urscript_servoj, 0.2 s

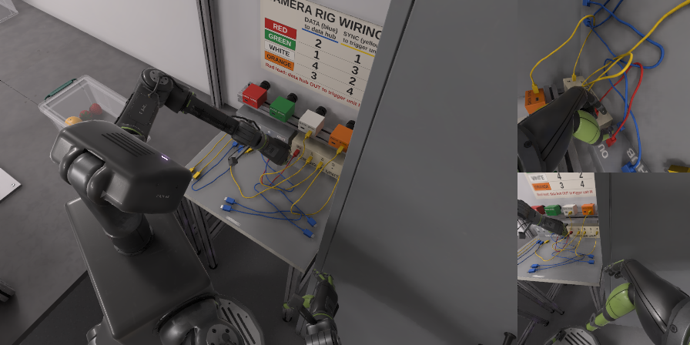R joints 53 81 -91 137 -144 21 -100, 312 -145 135, -14 61 -78, 98 22 -1, 96, tips 15 -12 123, 21 106 124, 4 106 125, -13 107 122, -28 104 102. L joints 80 57 -114 95 36 -23 -11, 552 306 50, 56 40 -73, -33 91 25, 14, tips 15 -26 124, 15 -67 125, 6 -43 74, -10 -40 66, -21 -39 60. Torso joints 473. Base. Camera 61 -356 1085, 30 50 -81, 85 -53 -1
servoj([0.9313, 1.4176, -1.5807, 2.3964, -2.5083, 0.3592, -1.7522]) # right
rq_move(0) # right
set_thumb([0.015, -0.012, 0.123]) # right
set_index([0.021, 0.106, 0.124]) # right
set_middle([0.004, 0.106, 0.125]) # right
set_ring([-0.013, 0.107, 0.122]) # right
set_little([-0.028, 0.104, 0.102]) # right
servoj([1.3890, 0.9977, -1.9955, 1.6625, 0.6276, -0.3957, -0.1873]) # left
rq_move(217) # left
set_thumb([0.015, -0.026, 0.124]) # left
set_index([0.015, -0.067, 0.125]) # left
set_middle([0.006, -0.043, 0.074]) # left
set_ring([-0.010, -0.040, 0.066]) # left
set_little([-0.021, -0.039, 0.060]) # left
set_torso([0.473])
set_base([0.000, 0.000, 0.0000])

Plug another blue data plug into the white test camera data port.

servoj([0.9305, 1.4188, -1.5805, 2.3980, -2.5105, 0.3588, -1.7508]) # right
servoj([1.3627, 0.9777, -1.9943, 1.6199, 0.6270, -0.3689, -0.1862]) # left
set_index([0.015, -0.068, 0.125]) # left
set_ring([-0.010, -0.040, 0.065]) # left
